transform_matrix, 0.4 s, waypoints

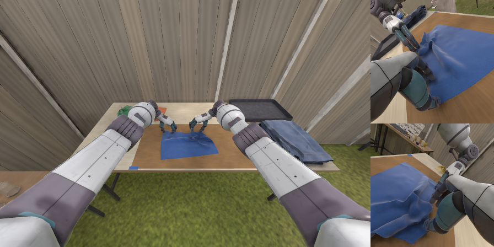R 823 -95 851, -2 24 -97, -9 97 24, 48, tips 21 24 154, 30 92 155, 6 92 155. L 833 139 821, 0 0 -100, 10 100 0, 49, tips 21 -23 153, 30 -93 155, 5 -92 154. Base. Head 0 42. Camera 116 -1 1552, 74 0 -67, 0 -100 0
right matrix: -0.996 -0.087 -0.025 0.823 -0.090 0.967 0.239 -0.095 0.003 0.240 -0.971 0.851; gripper: 0.048; thumb: 0.021 0.024 0.154; index: 0.030 0.092 0.155; middle: 0.006 0.092 0.155
left matrix: -0.995 0.099 0.000 0.833 0.099 0.995 -0.005 0.139 -0.001 -0.005 -1.000 0.821; gripper: 0.049; thumb: 0.021 -0.023 0.153; index: 0.030 -0.093 0.155; middle: 0.005 -0.092 0.154
base: 0.000 0.000 0.000
head: -0.001 0.732

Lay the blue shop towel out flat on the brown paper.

right matrix: -0.997 -0.080 -0.016 0.823 -0.082 0.970 0.228 -0.094 -0.002 0.229 -0.974 0.851
left matrix: -0.995 0.099 -0.001 0.833 0.099 0.995 -0.005 0.139 0.000 -0.005 -1.000 0.819; gripper: 0.045; thumb: 0.021 -0.027 0.153; index: 0.030 -0.089 0.155; middle: 0.005 -0.089 0.154
head: -0.001 0.731
